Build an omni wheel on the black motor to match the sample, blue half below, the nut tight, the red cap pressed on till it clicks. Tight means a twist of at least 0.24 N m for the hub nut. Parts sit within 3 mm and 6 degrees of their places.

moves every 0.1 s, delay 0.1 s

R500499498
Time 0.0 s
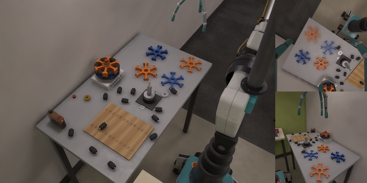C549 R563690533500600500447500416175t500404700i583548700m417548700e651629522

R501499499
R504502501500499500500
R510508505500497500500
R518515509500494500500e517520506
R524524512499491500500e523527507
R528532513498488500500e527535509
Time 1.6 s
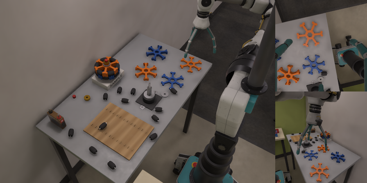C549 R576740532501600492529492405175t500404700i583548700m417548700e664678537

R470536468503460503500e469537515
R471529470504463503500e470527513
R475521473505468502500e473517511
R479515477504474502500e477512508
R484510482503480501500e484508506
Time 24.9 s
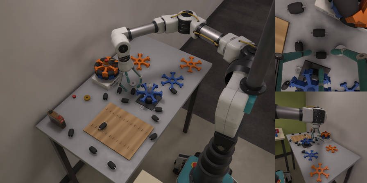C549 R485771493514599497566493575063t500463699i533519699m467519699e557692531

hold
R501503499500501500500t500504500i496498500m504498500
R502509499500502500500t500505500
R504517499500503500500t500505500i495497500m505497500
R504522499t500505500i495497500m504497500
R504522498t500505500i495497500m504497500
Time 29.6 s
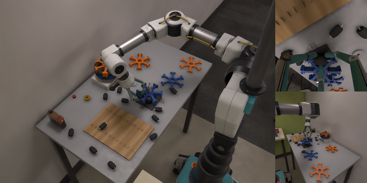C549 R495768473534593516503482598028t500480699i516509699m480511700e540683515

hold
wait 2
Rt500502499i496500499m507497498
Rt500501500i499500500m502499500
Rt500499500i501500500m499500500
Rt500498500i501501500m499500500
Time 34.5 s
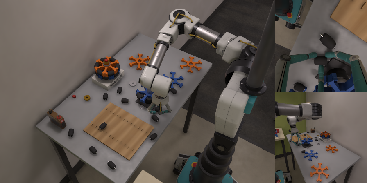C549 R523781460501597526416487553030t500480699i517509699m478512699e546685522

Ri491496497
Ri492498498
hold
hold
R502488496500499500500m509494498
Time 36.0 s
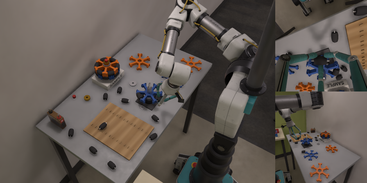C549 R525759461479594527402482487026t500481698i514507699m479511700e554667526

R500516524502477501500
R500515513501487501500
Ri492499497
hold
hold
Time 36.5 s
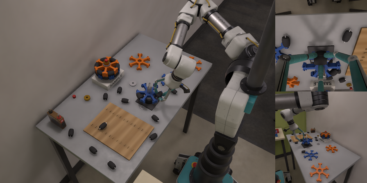C549 R524764470469593521411480458026t500481698i514507699m479511700e568669536

hold
R500499499
R500499499501499499500
R499501499502497499500
R499502498502496499500
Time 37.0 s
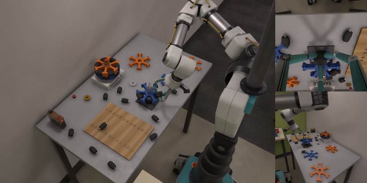C549 R524764470469593521412481457026t500481698i514508698m479511700e568669536

R499503498
R500503498
R501504499
R501504499t500503499i493498498m510494496e502500501
R501505499
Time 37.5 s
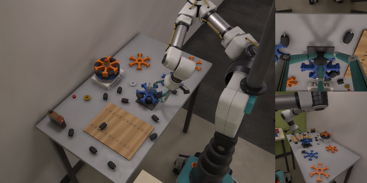C549 R524765470469593522413482454026t500481698i514508698m479511700e567670536

R500505499
R500506498
R500506498
R500505498
R500503499
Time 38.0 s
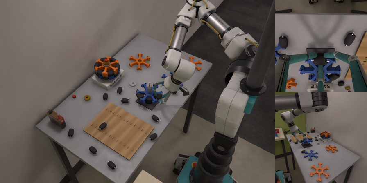C549 R524768470469593522413482454026t500480698i514507698m479510699e566671535

hold
hold
hold
Rt500503499i495499499m508496498
Rt500501500i498500500m503499500
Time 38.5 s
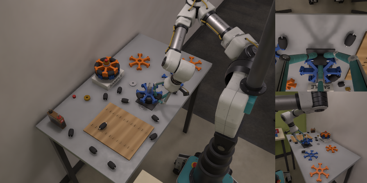C549 R524769470469593522413482454026t500480698i514507698m479510699e566671535

Rt500499500i501500500m499500500
Ri501501500m499500500
Rt500498500i501501500m498501500
Rt500497500i502502500m498501500
Rt500494500i506505500m495503500
Rt500494500i509506500m497503500
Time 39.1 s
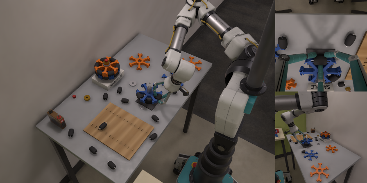C549 R524769470469593522413482454032t500478699i516508699m477512699e566671535

R501499498t500495501m499502500
Ri504503501
hold
hold
R502490488500501499500t500497500i502502500m498501500
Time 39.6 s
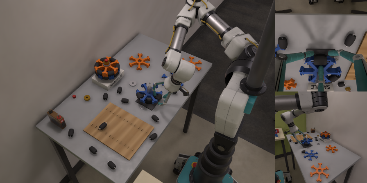C549 R524769470469593522413482454046t500471700i525514700m474515699e566671535

R502482474499502498500t500492500i507504500m493504500
R498481453497506496500t500491500i508505500m493505500
R492489436495510494500
R486498425494512492500t500498500
R483504420493513492500
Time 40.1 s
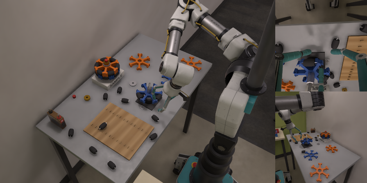C549 R523764455475595520409485461064t500462700i533519700m467519699e554670527

R483507419492513492500
R484510421491513493500
R485514430492512494500
R487516443493510496500
R492512464
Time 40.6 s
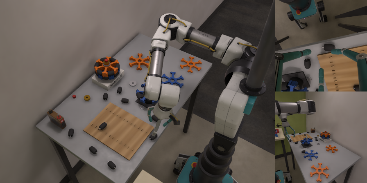C549 R517769423490599514402492480064t500462700i533519700m467519699e532679502

R497507482
hold
R501500498
R500499499500500500500
hold
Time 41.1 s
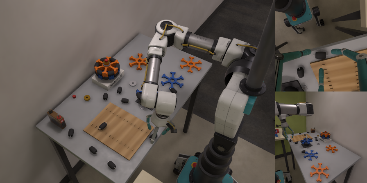C549 R516771416491599511402493484064t500462700i533519700m467519699e528683495

hold
R499506501t500505500i495497500m504497500
R499514502
R498521503t500505500m504497500
R498524503t500505500i495497500m504498500
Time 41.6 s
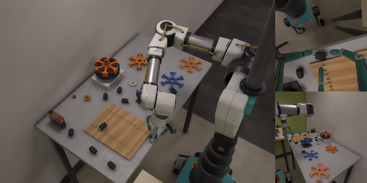C549 R516774417491599511402493484055t500466700i529517700m470517699e528684496

R498520502t500505500i495497500m504498500
R499515501t500505500i495497500m504498500
R500508500t500505500i495497500m504498500
Rt500505500i495497500m504498500
Rt500505500i495497500m504498500
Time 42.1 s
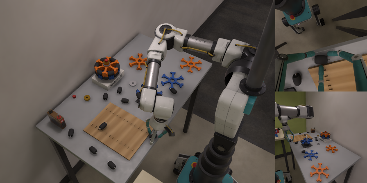C549 R515781418491599511402493484040t500474700i522513700m476514699e528688496

Rt500505500i495497500m504497500
Rt500505500i495497500m504497500
Rt500505500i495497500m504497500
Rt500502499i497498499m503499499
Rt500505498i492496497m508495497
Rt500507497i491495496m510494496
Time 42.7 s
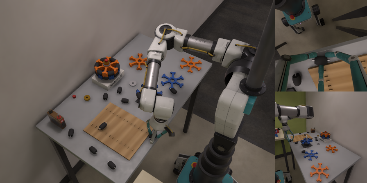C549 R515781418491599511402493484029t500480700i517509700m479512700e528689496

Ri491496497
R499493502500501500500
R499481507501503500500t500505499m509495498
R497470521503510502500i492497498
R495465538506521504500
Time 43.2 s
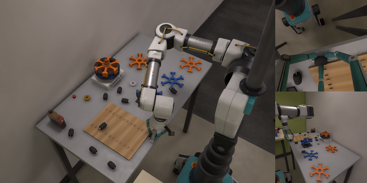C549 R515779419491599511401493485027t500481699i516508699m480512699e528687497

R493467554508531505500i492498498m510494497
R491470563510536505500
R490473567512537504500
R489476568513537502500
R490484563511534501500
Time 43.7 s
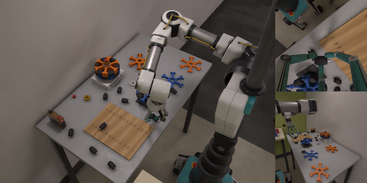C549 R512766441492597525404486523027t500481699i515509699m480512700e535677508

R491495553509527501500
R495503537506517500500
R497504520
R499501507502503500500i491498497m509494497
hold
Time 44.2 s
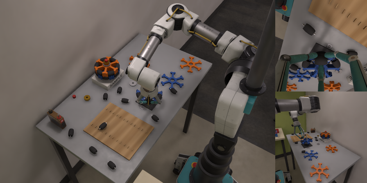C549 R509763463503593537418481554027t500481699i515509699m480512700e541674515

hold
hold
R500500499i493499498m510495497
R500501499500499499500
R500503499500498499500
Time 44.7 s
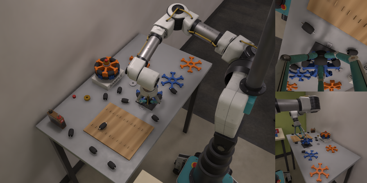C549 R509763463503593537418481554027t500482699i515509699m479511700e541674515

R500503498
R500504498
R501504498
R501505499
R501505499
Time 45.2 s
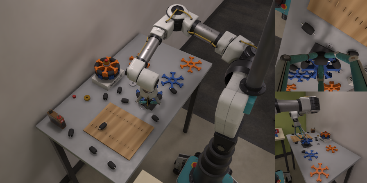C549 R509765463503593537417482553027t500482699i515509699m479511700e541675515

R500505499
R500505499t499504499i493498498m511495497
R500505499
R500505499
hold
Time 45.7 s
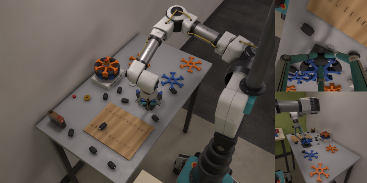C549 R509768463503593537417482553027t500482699i515509699m479512700e541677515

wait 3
Rt500502499i496499499m505497498
Rt500499500i499500500m500500501
Ri501501500m499500500
Rt500498500i501501500m499501500
Rt500498500i502501500m499501499
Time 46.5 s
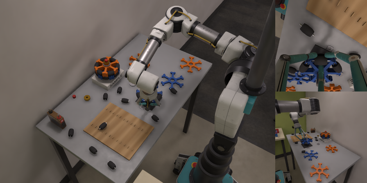C549 R509769463503593537417482553029t500480699i516509699m478512700e540677515

Rt500497500i502502500m498501500
Rt500493500i508505500m494503500
Rt500493500m496502500
Ri506503500m499501500
Rt500498501
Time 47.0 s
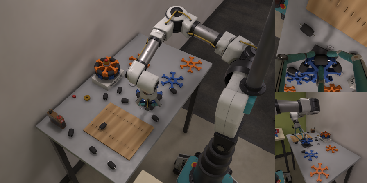C549 R509769463503593537417482553044t500473699i523514699m473515700e540677515

hold
hold
hold
R492490497499503500500t500497500i502501500m498501500
R482481498498508500500t500492500i507504500m493504500e499490496
R467480503496518501500t500491500i508504500m493504500e499494497
